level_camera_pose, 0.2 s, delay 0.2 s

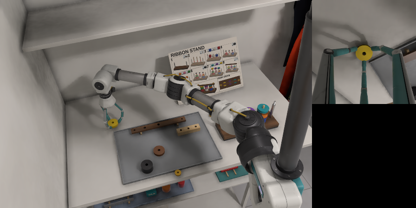R -307 1105 1003, 0 100 0, 70 0 -72, 48, tips 0 -30 198, 27 16 199, -26 16 199. Base. Camera 1133, -5 70 71, 100 7 0
R423776501500600500570500428048t500500500i500500500m500500500 B500500500

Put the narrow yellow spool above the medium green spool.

R434765480501600500577500436033t500517496i476486493m524486493
